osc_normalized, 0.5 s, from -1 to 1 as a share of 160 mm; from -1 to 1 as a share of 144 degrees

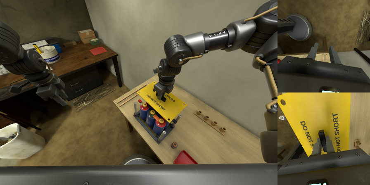R 465 -136 237, 1 0 -100, 64 -77 1, 16. L 404 370 297, 0 0 -100, 92 38 0, 37. Base. Camera 127 -1 674, 65 -1 -76, -1 -100 0

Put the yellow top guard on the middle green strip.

[-0.260, 0.121, -0.066, -0.001, 0.001, 0.001, 1.00, 0.000, 0.000, 0.000, 0.000, 0.000, 0.000, 0.32, 0.000, 0.000, 0.000]
